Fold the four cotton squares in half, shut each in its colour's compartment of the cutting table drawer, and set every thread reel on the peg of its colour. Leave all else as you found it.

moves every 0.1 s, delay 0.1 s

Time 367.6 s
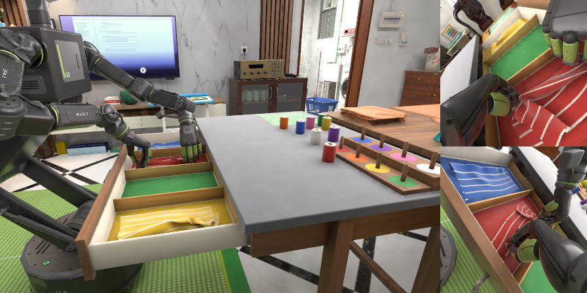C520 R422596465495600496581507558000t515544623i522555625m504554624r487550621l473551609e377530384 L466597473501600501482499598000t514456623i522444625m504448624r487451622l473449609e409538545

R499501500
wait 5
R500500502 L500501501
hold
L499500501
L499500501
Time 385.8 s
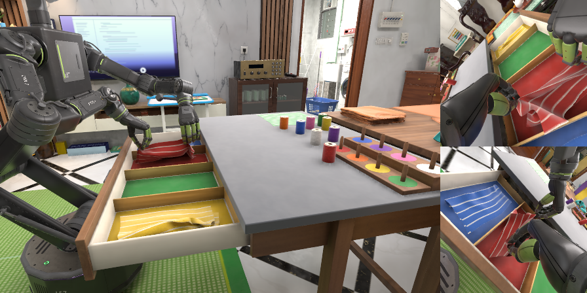C520 R421584481498600499590502544000t515544623i522555625m504554624r487550621l473551609e387538395 L465582487502600500482500598000t512455623i522446626m504449624r487452622l473450609e411535566

R500509492499496501500 L501509492500500501500
R501509492499497501500 L502510492500500501500
R501510492500497501500 L502510492
R501510492500497501500 L501511492
R501510492499497501500 L500511491
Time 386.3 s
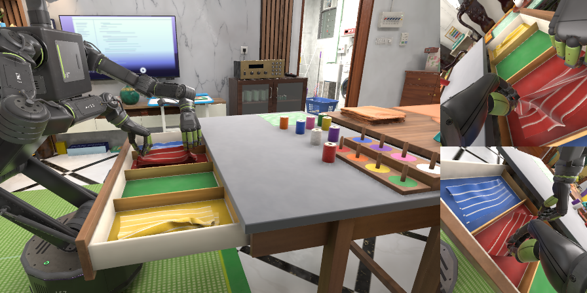C520 R422589476496600498587505549000t515544623i522556625m504554624r487550621l473551609e384535390 L466588482500600500482500598000t512455623i522446626m504449624r487452622l473450609e411536559

R501510492499497501500 L500511491
R500509492500496500500 L500510492
R500509491500496500500 L501510492e502496489
R500508490499497501500 L502509490e503493487
R501506490 L502508491e502494486
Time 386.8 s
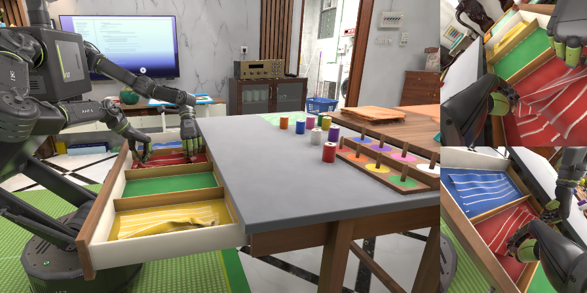C520 R422594471495600496583507555000t515544623i522556625m504554624r487550621l473551609e381532387 L467593477500600500482500598000t512455623i522446626m504449624r487452622l473450609e411535552

R502505490500498500500 L501508491e501496487
R501505493500498500500 L501508492e501496488
R500504495500498500500 L501507494e501496489
R500503497 L501504495e501495491
R499503498500499499500 L500503497e501495493
